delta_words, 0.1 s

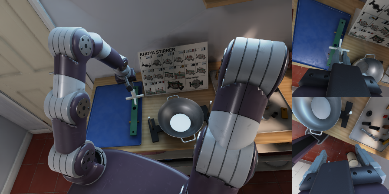R 214 665 369, 0 100 0, 81 0 58, 93. L -209 681 590, -4 97 26, 99 0 13, 13. Base. Camera 937, -14 80 58, 98 18 0

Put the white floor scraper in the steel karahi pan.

R right 0 L right 41 up 1 near 19 ccw 1 close 12 B500500500
